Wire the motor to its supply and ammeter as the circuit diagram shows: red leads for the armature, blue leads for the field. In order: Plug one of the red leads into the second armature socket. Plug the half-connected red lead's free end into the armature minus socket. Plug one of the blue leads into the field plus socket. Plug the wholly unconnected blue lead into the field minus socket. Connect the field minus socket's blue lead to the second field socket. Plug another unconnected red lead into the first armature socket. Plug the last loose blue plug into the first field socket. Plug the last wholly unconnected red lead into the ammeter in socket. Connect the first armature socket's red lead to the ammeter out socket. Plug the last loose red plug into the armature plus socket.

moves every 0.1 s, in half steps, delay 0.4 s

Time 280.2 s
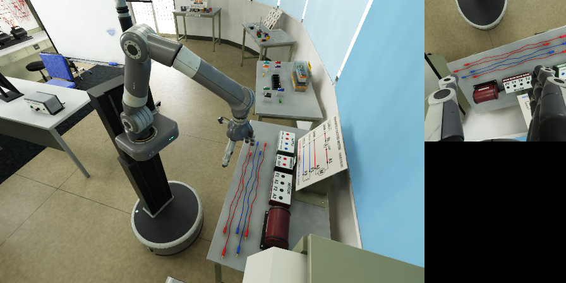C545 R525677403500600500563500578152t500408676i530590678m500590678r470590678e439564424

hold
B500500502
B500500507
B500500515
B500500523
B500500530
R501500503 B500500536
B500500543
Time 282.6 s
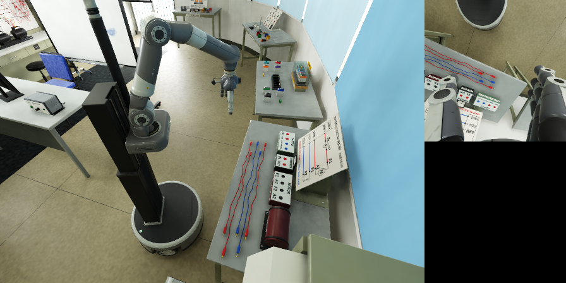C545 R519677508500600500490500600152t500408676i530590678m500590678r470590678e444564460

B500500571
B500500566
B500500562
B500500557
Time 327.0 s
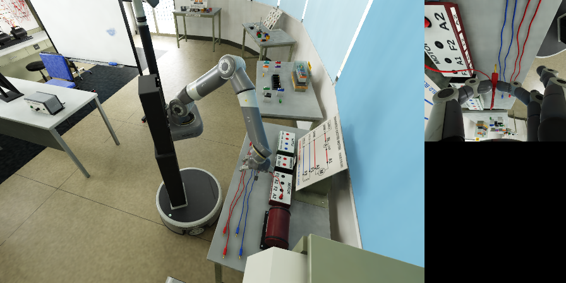C545 R562735423516592536408502538006t500482657i530594676m500512660r470595676e520606466

R562496584519516485500
R565498583519516485500
R565500583519516485500
R565504583517518484500
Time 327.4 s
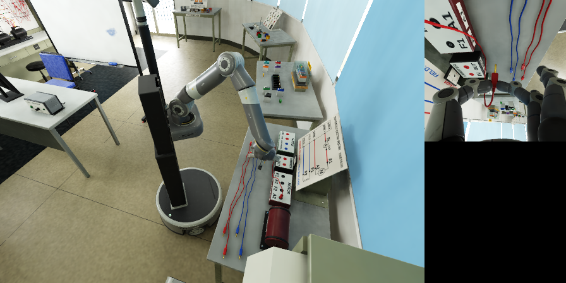C545 R577733444529584546413503549006t500482657i530594676m500512660r470595676e519604469

R567506583518518482500
R569506583519520481500
R569508579519522481500
R566512577520520479500
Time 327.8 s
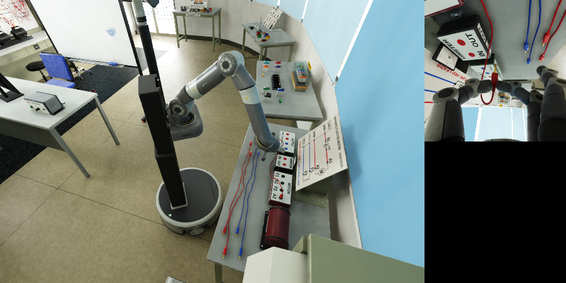C545 R591732463543573553420504560006t500482657i530594676m500512660r470595676e520604471

R562514571518520478500
R559520569516520479500
R557528568514518482500
R557536564510516485500
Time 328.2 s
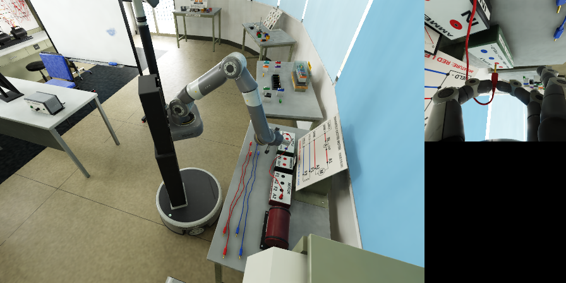C545 R607733481560559555430504572006t500482657i530594676m500512660r470595677e524608472

R546538546507510490500
R528534528503504495500
R514520512
R504508505
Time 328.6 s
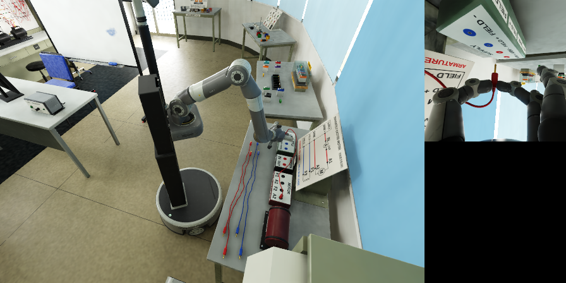C545 R620737497574543552441504581006t500482657i530594676m500512660r470595677e531617473

R502502501t500512493m500481488r500499500
R500502500t500508496i500498501m500486492r500497501
Rt500506497m500490495
Ri500499501r500499500
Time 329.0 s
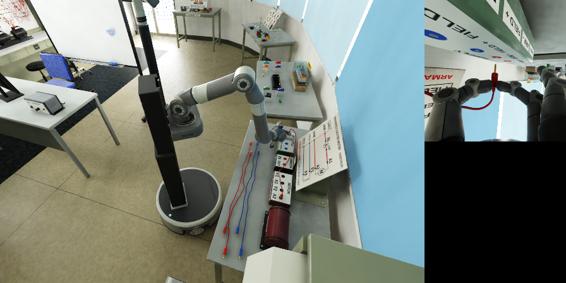C545 R628744504578537550445504583006t500482657i530594676m500512660r470595677e537626475

Rr500501500
Ri500501500m500489494r500502499
hold
hold
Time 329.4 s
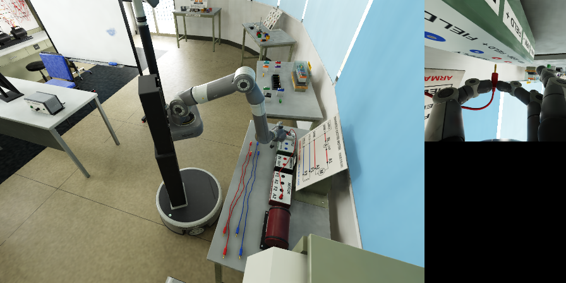C545 R628744504578537549445504584007t500482657i530593677m500512660r470593677e537627475

R502500496
hold
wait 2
R494506499
R490510497
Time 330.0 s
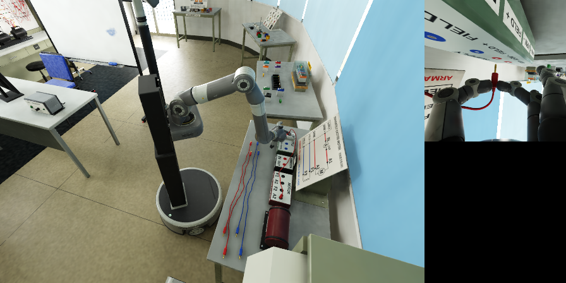C545 R628744504578537549445504584007t500482658i530594677m500512660r470594676e537627475

R493512496
R497510496
R500510500
R500508500
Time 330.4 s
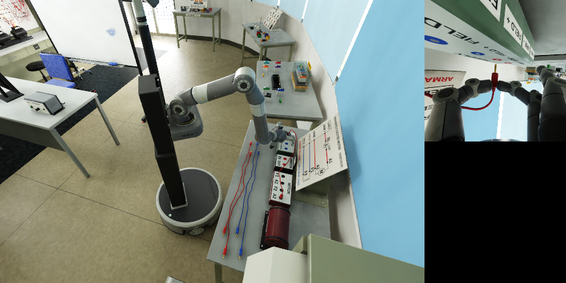C545 R627745504578538549445504584007t500482658i530594677m500512660r470594676e537627475

R500510500
R500512500t500507496i500501499m500487492
Rt500509495m500485491
Rt500510495m500483490
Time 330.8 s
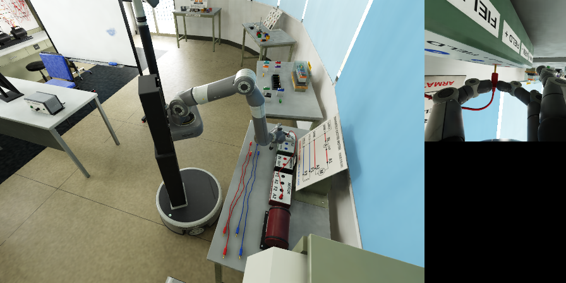C545 R627747503578537550445504583007t500482657i530594677m500512660r470594676e538629474

Rt500511494m500481489
Rt500512493m500479487
Rt500513493m500478486
R501500498
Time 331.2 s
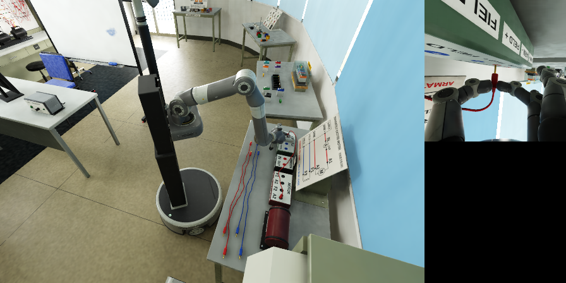C545 R627748503579537550445505583006t500482657i530594676m500512660r470594676e538629474

R501492498
R502492501
R500494504t500510495i500498501m500483490r500499500
R500500504t500506497i500497502m500488494r500497501
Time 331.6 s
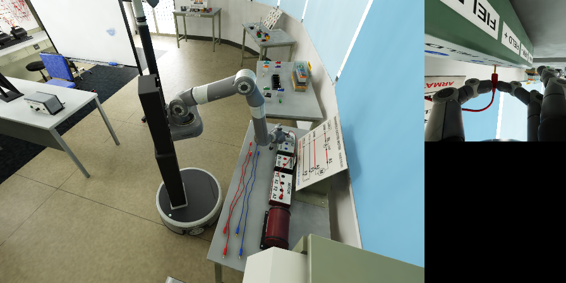C545 R626748503578537550445505584006t500482657i530595676m500512660r470594676e538629474

R501504503i500498501m500490495r500499501
R499506502
R499508502t500506497i500501499r500501500
R500510500
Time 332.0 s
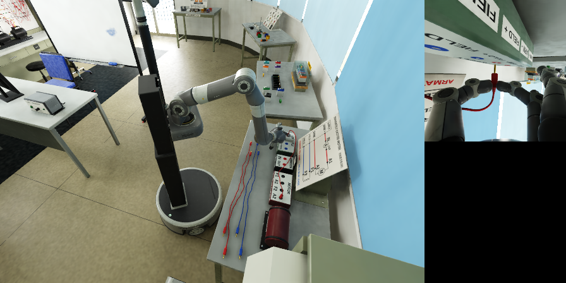C545 R627746504578538549445504584006t500482657i530594676m500512660r470593676e538628474

R500508500
R500504500
hold
R501502498
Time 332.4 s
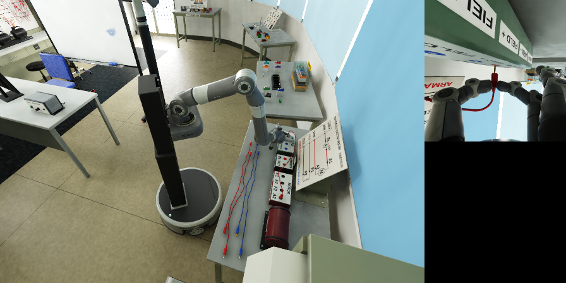C545 R627748504578537550445504584007t500482657i530593677m500512660r470593677e538629474

hold
R499502497t500508496i500501500m500486492r500502499
R498508499t500509495m500484490
R500514500t500511494m500482489r500501499
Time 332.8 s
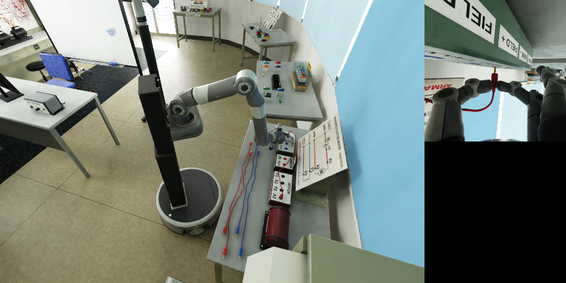C545 R627749504578537550445504584007t500482657i530594676m500512660r470593677e539630474

R501518498t500512494m500480488
R500520500t500513493m500478486
R499520497
R499524497
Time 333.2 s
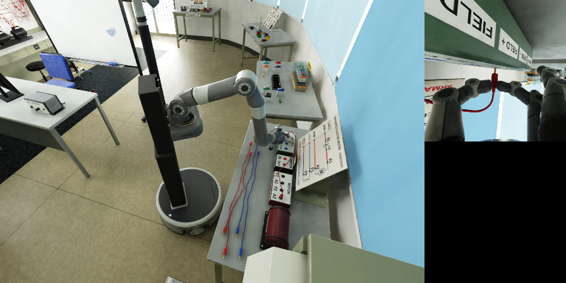C545 R627749504578537550445504584006t500482657i530595676m500512660r470595676e539631474

R501520498
R502514501
hold
hold
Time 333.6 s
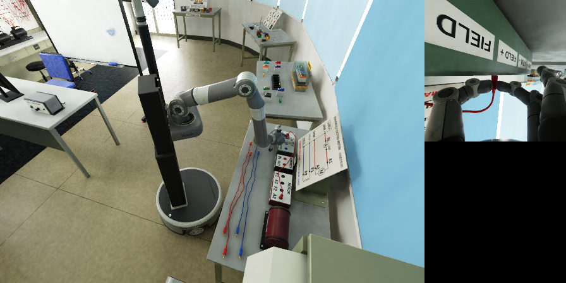C545 R626752504578537550445504584006t500483657i530595676m500512660r470594676e540633474

R501500503
R501494503
R503494504
Rt500512493i500499500m500481488
Rt500513492m500479486
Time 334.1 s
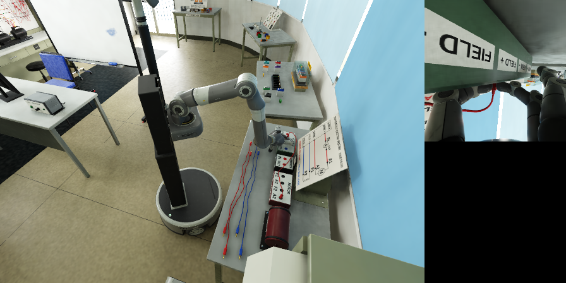C545 R626753503579537549445504584006t500482658i530595676m500512660r470594676e541634473

hold
Rt500510494m500484490
Rt500504498m500494497
R501496503t500499500m500501500
Rt500498500m500502500
Rt500496500m500504500
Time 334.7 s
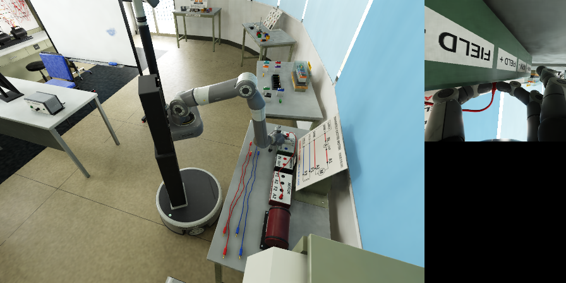C545 R626753504578538549445504584006t500482658i530594676m500511660r470594676e540634474

Rt500495500m500505500
R502500501t500490500i500514493m500510500r500514493
Ri500517491r500520489
R499500497t500497500i500521488
R499500497t500501500i500515490r500515490
R499500497i500513491r500512491
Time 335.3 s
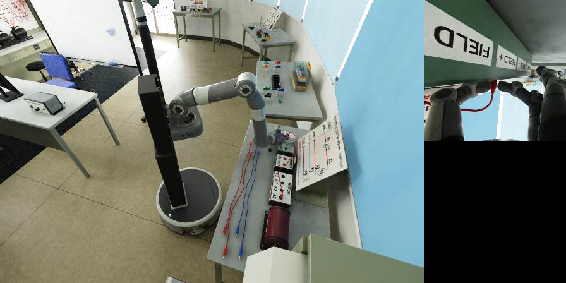C545 R626753504578537549445504584014t500478658i530594676m500516660r470595676e540633474

R494498495i500508493r500509493
R485496490i500506495
R479490484
R476488481499500502500
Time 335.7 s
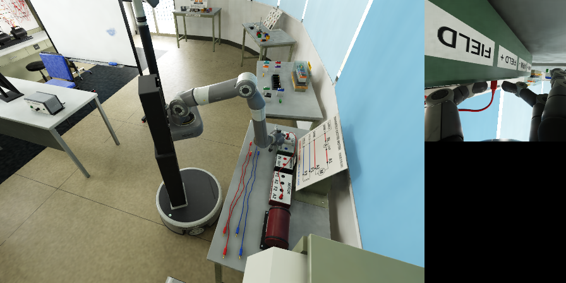C545 R627753504578537550445504584026t500473657i530617663m500523660r470618663e540633474

R484492487r500501499
hold
hold
R501500503
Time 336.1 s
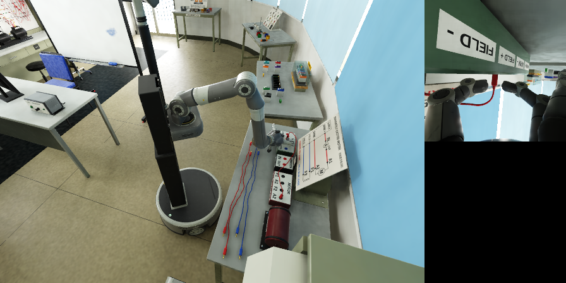C545 R623751501578538549445504584025t500474658i530625657m500523660r470624658e539632472

hold
R495494493494500503500
R486482479483502511500
R480470469474502516500
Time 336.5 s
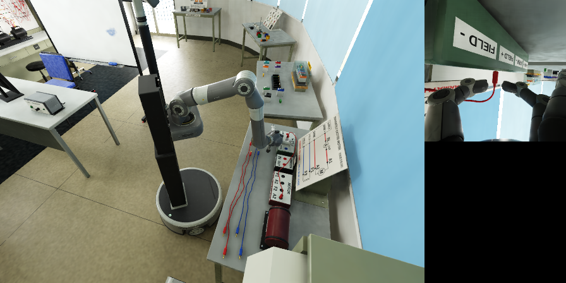C545 R622751500578538549445504584025t500474658i530625657m500523660r470625657e538630471

R482464466468500517500
R486462459465500516500
R485456451463500515500
R480450442464500513500
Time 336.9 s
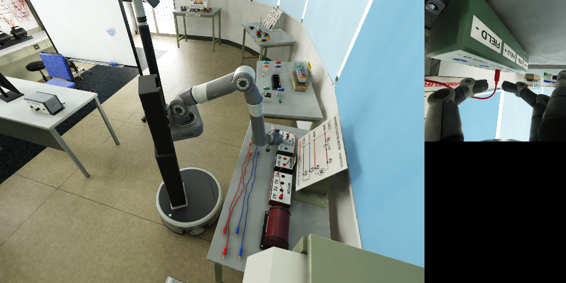C545 R620748497576546545445509583025t500474658i530625657m500523660r470625657e536625474

R476444433465498511500
R473452432472496510500
R469470434482494513500
R469486439487492516500
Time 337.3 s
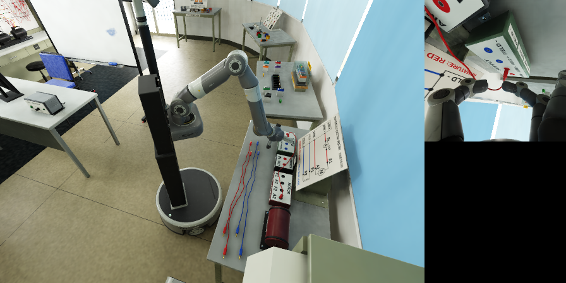C545 R616739487570564531443524579025t500474658i530625657m500523660r470625657e527609485

R468492445489490517500
R463494442488490519500
R459498436487488520500
R454498424487488520500
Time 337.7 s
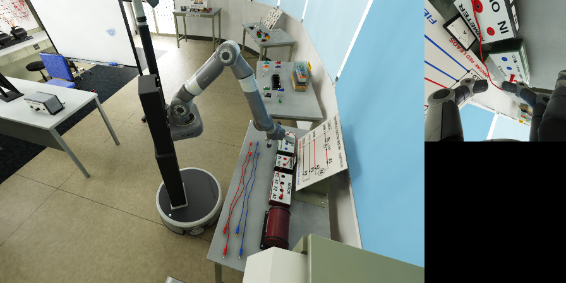C545 R609731472564574521438533571025t500474658i530625657m500523660r470625657e517599486

R445500415487488520500
R439498410487490520500
R436500410487492520500
R439502414487492520500
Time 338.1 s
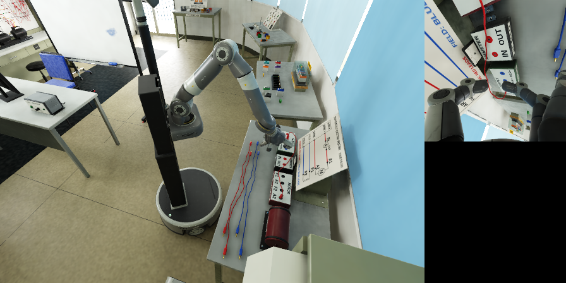C545 R600730458551584519428530562025t500474658i530625657m500523660r470625657e514597484

R441504415486490518500
R441508415486492518500
R439512414488492519500
R440516412488492519500
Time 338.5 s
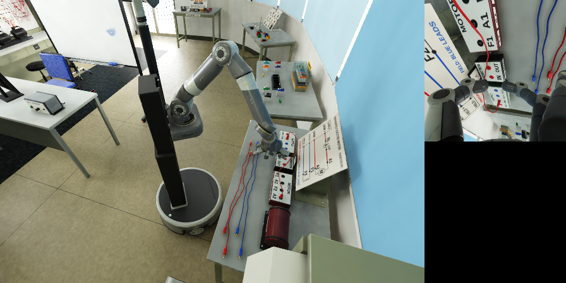C545 R587730439537592514419525553025t500474658i530625657m500523660r470625657e514596481

R442520413486494518500
R443520414485494517500
R444520412485494515500
R443524414487494516500
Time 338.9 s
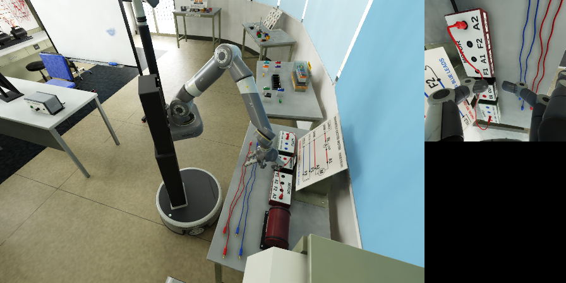C545 R573732419524597507413518546025t500474658i530625657m500523660r470625657e516599478

R442528413486496518500
R442532416485496515500
R442534416484496514500
R441536418485496515500
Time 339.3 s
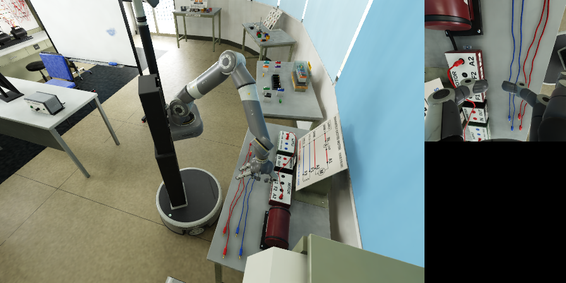C545 R560736400512599498409512539025t500474658i530625657m500523660r470625657e521605473

R441538418485496517500
R443540419482496518500
R445542419480494517500
R449544421480496517500
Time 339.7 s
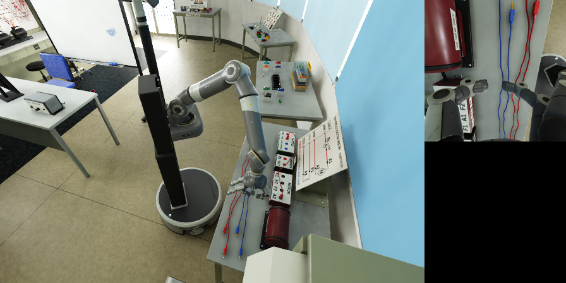C545 R547744380500599488406505535025t500474658i530625657m500523660r470625657e526614466

R452546428481498515500
R463542442485498512500
R475538462490498506500
R487528482
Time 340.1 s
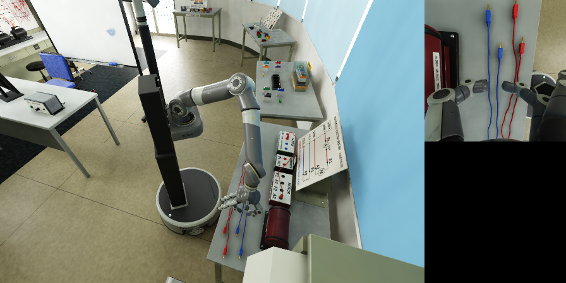C545 R534753362488596476405496531025t500474658i530625657m500523660r470625657e532626458

R494514495
hold
hold
hold
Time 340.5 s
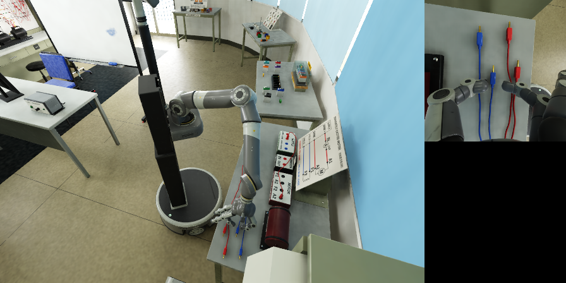C545 R526762350481593467405492530025t500474658i530625657m500523660r470625657e535638453

R501500498
hold
R498500499
R499500502
R502506501
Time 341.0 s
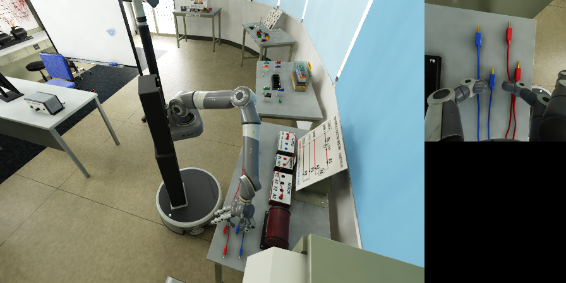C545 R526763350482593467405492530025t500474658i530625657m500523660r470625657e535640452

R503518499
R501526498
R500526500
R500520500
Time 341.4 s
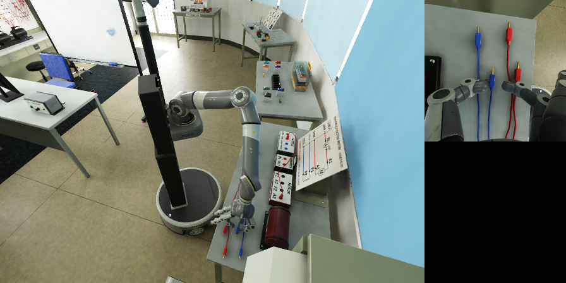C545 R526763350482593467405492530025t500474658i530625657m500523660r470625657e535640452

R500516500
R502512501
hold
Rt500500501
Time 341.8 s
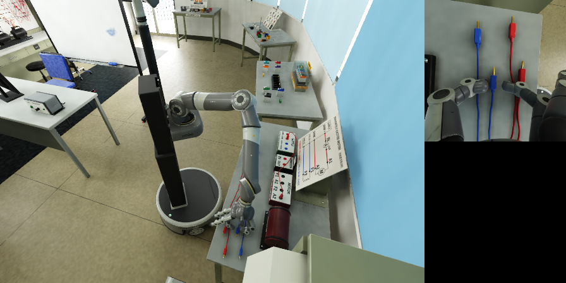C545 R526768350482593467405492530025t500474658i530625657m500523660r470625657e536643451

hold
hold
Rt500504501m500495500
hold
Rt500504501m500495500
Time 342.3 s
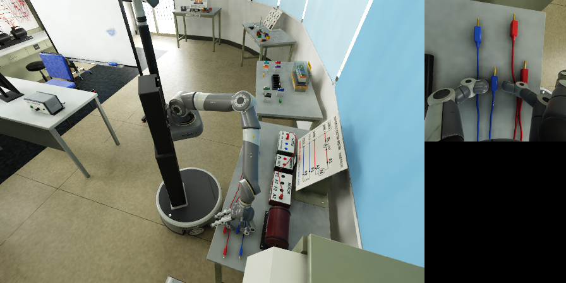C545 R526769349482593467405493531024t500476657i530625657m500523660r470625657e536644450

Rt500503501m500495500
R496504500t500503501m500495500
Rm500495500
Rt500503500m500495500
Rt500502499i500499501m500495498r500499501
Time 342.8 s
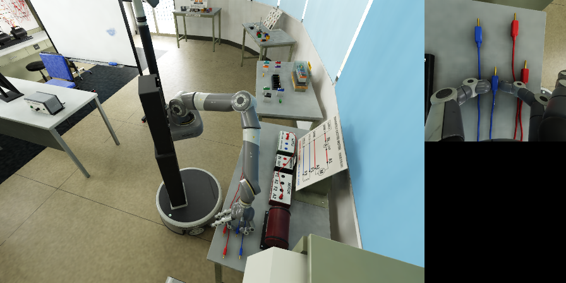C545 R527769349482593467405493530015t500479657i530625657m500518660r470625657e536644450

Rt500507496i500495504m500487492r500496504
Rt500513493i500493506m500479487r500493506
Rt500514493i500493506m500478486r500492507
Ri500492506m500479487r500492506
R497500501i500492506r500492506
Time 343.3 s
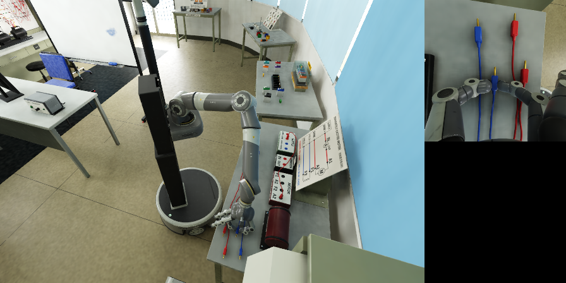C545 R526769349482593467405493530009t500481658i530625657m500514661r470625657e536644450

R498496499i500492506r500492506
R500490500i500492505r500492505
R502484501t500510495i500492505m500483490r500493505
R502480501i500494504m500483491r500495503
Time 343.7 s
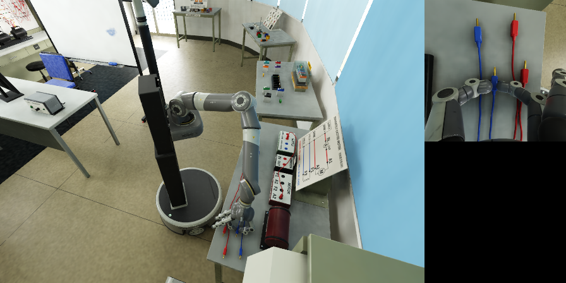C545 R526770349482593467405493530006t500482657i530617664m500512659r470616664e536644450

R500476500i500493504m500484491r500495503
R500480500t500506497i500495503m500489494r500499501
R500490500i500498501m500489495
Ri500499500
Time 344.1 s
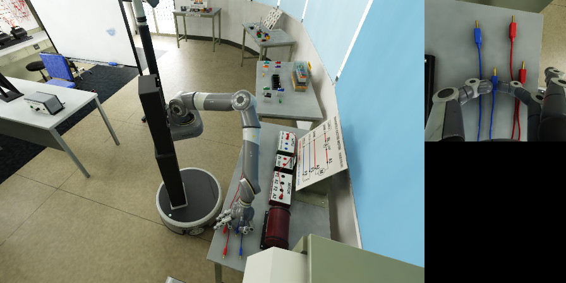C545 R526767349482593467405492530006t500483657i530606671m500512659r470609669e536643451

R500500500m500489494
hold
R503488508i500497501r500503498
R508470520
